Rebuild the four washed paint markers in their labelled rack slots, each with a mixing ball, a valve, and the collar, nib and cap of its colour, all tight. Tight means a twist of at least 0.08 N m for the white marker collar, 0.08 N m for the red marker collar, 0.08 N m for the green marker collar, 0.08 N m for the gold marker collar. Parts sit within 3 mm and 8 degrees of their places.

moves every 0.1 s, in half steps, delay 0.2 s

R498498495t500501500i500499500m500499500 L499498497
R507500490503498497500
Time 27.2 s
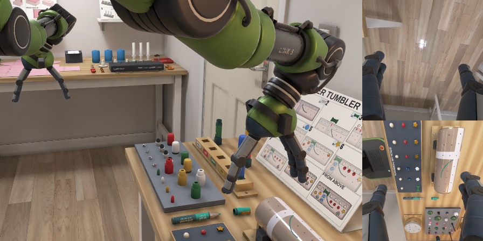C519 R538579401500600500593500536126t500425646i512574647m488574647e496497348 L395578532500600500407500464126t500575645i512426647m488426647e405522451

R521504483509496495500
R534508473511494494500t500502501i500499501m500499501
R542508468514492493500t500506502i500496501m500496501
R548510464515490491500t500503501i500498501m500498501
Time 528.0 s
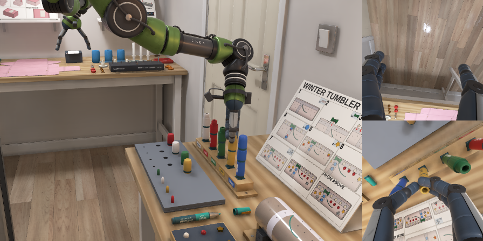C519 R539599504500600500513500599007t500485644i512501641m488518647e464515492 L372568715500600500406500465126t500575645i512426647m488426647e382511635

Rm500499499
Ri500514504m500497499
Rt500500501i500513504m500497500
Ri500513504m500496500
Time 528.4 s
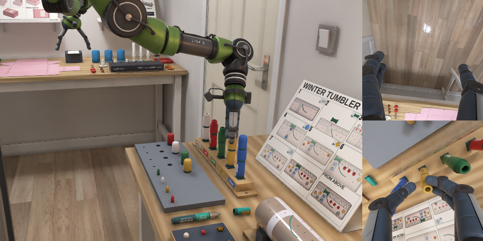C519 R539599504500600500513500599022t500479645i512514644m488523647e464515492 L372568715500600500406500465126t500575645i512426647m488426647e382511635

Ri500509503
Ri500498500m500499500
Ri500494499
Ri500494499
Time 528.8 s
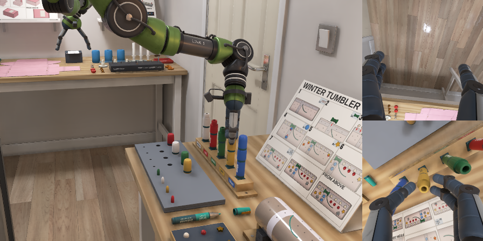C519 R539599504500600500513500599027t500479646i512527648m488520647e464515493 L372568715500600500406500465126t500575645i512426647m488426647e382511635

Ri500496499
hold
hold
R497498497
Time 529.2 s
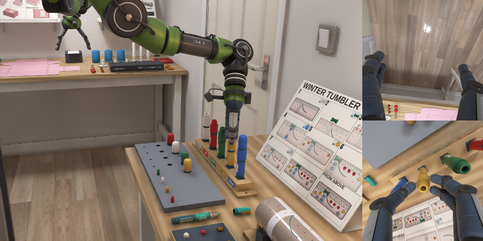C519 R539599504500600500513500599024t500479646i512521647m488520647e464515493 L372568715500600500406500465126t500575645i512426647m488426647e382511635

R497498497
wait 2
R499500497500512500500t500498500i500501500m500502500
R502500496500524500500t500497500i500502500m500503500
R502498496500532500500m500503500
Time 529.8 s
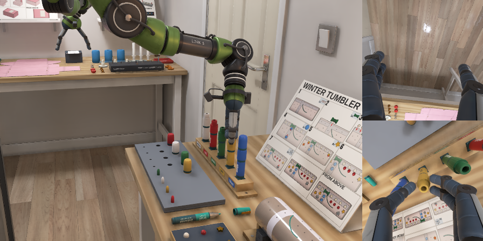C519 R539599504500600500513500599024t500479646i512521647m488520647e464516492 L372568715500600500406500465126t500575645i512426647m488426647e382511635

R502498496500534500500t500497500i500503500m500503500
R500504496500530500500t500496500i500504500m500504500
R499508497500526500500
R499512497500516500500
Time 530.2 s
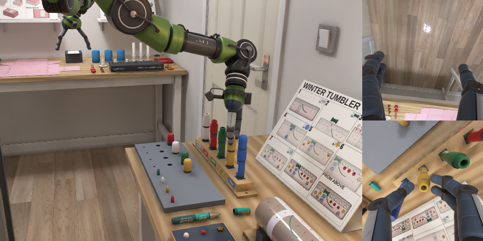C519 R539599504500600500528500596029t500476646i512522647m488523647e467513493 L372568715500600500406500465126t500575645i512426647m488426647e382511635

R499512497
R497514497
R497516497
hold
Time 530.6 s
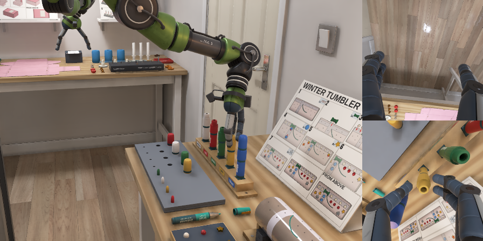C519 R539601504500600499539501592035t500473646i512526647m488526647e471510494 L372568715500600500406500465126t500575645i512426647m488426647e382511635

R499504497
hold
hold
Rt500509500i500491500m500491500
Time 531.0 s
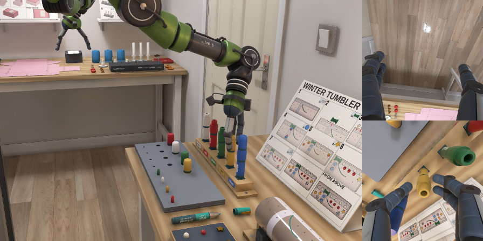C519 R539603504500600499539501592035t500473646i512526647m488526647e472509494 L372568715500600500406500465126t500575645i512426647m488426647e382511635

Rt500503499i500498499m500498499
Rt500509497i500493498m500493498
Rt500506500i500495500m500495500
Rt500504501i500497501m500496501
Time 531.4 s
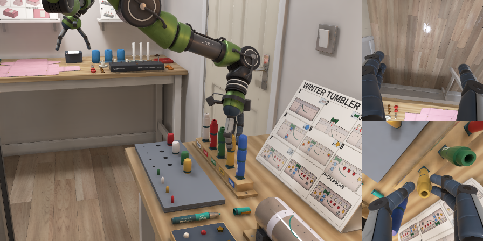C519 R539603504500600499539501592026t500478645i512521646m488521646e472509494 L372568715500600500406500465126t500575645i512426647m488426647e382511635

Rt500502501i500497501m500497501
Ri500499500m500499500
Rt500508497i500494498m500494498
Rt500515494i500488496m500489496
Rt500518491i500485494m500486494
Rt500517492
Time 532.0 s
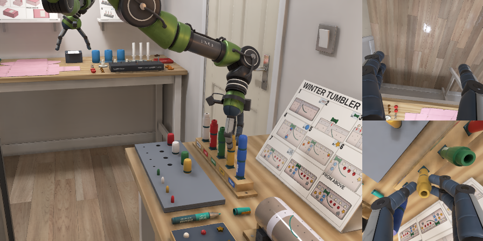C519 R539603504500600499539501592019t500482645i512519647m488518647e472509494 L372568715500600500406500465126t500575645i512426647m488426647e382511635

Rt500517492i500485494m500486494
Rt500517493m500486495
hold
hold
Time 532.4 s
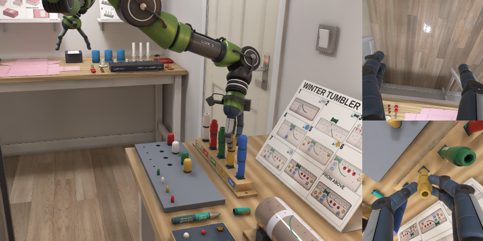C519 R539603504500600499539501592015t500485644i512517646m488517646e472509494 L372568715500600500406500465126t500575645i512426647m488426647e382511635

R497498497500508500500
R499498497500514500500
R499496497500518500500
R497498497500518500500
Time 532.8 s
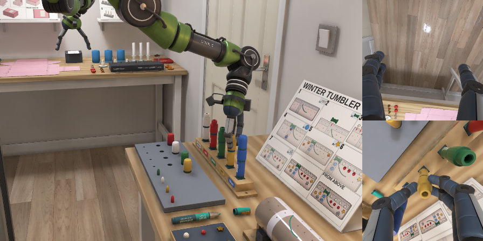C519 R539603504500600499540500592015t500485644i512517646m488517646e472509494 L372568715500600500406500465126t500575645i512426647m488426647e382511635

R497496497500520500500
R497496497500518500500
R499496497500514500500
hold
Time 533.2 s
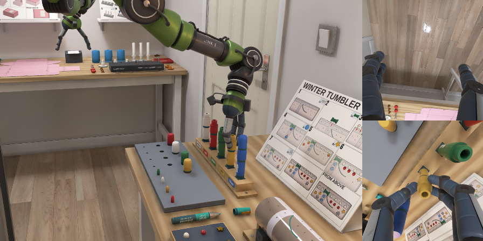C519 R539603504500600499550501587015t500485644i512517646m488517646e475507494 L372568715500600500406500465126t500575645i512426647m488426647e382511635

hold
hold
hold
hold
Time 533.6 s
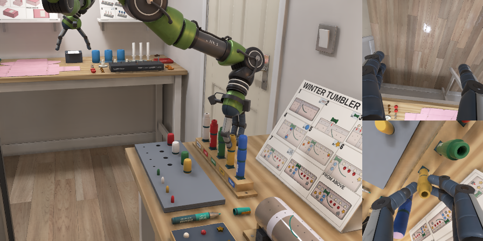C519 R539603504500600499555501584015t500485644i512517646m488517646e476506495 L372568715500600500406500465126t500575645i512426647m488426647e382511635

hold
R499496497
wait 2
Rt500508497i500493498m500492498
Rt500501500i500499500m500499500
Rt500499500i500502500m500501500
Rt500498500i500503500m500503500
Rt500497500i500504500m500504500
Rt500495500i500505500m500505500
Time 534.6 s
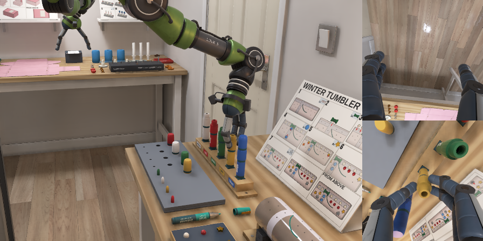C519 R539603504500600499555501584019t500482645i512519646m488518647e477506495 L372568715500600500406500465126t500575645i512426647m488426647e382511635

Rt500494500
Ri500502500
hold
Rt500499501m500501500
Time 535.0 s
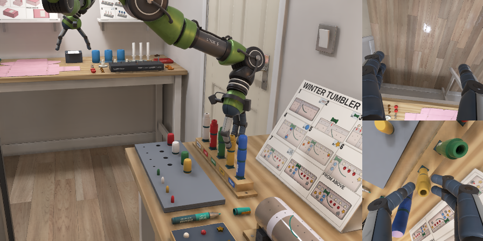C519 R539603504500600499555501583029t500477645i512523646m488523647e477505495 L372568715500600500406500465126t500575645i512426647m488426647e382511635

Rt500499501
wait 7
R497492497
R497486497
R497478497
R497474497
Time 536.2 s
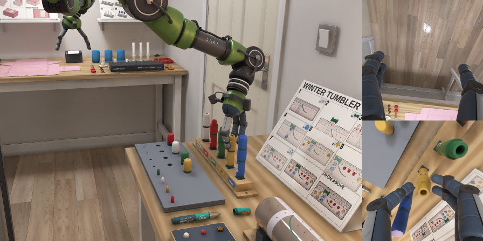C519 R539602504500600499555501583032t500475646i512524646m488524647e476506495 L372568715500600500406500465126t500575645i512426647m488426647e382511635

R496468498
R496462498
R491460496
R486462496500498500500
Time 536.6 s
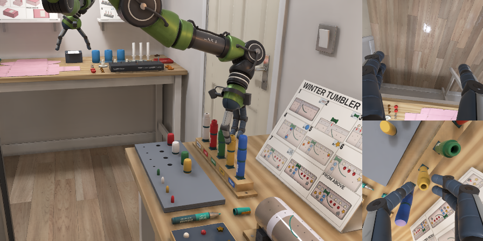C519 R539598504500600499555501583032t500475646i512524646m488524647e473509493 L372568715500600500406500465126t500575645i512426647m488426647e382511635

R472474495502488501500
R460488496502478501500
R449500493502468501500
R446508494503462499500t500501500m500499500
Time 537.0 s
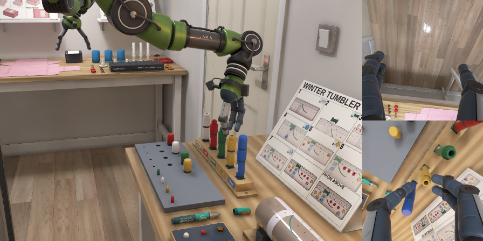C519 R536592503500600500552500585032t500475646i512524646m488524647e467514492 L372568715500600500406500465126t500575645i512426647m488426647e382511635

R444510493503460499500
R442512493503458499500
R440514492502456501500t500504499i500497500m500497500
R440516492502456501500t500502500
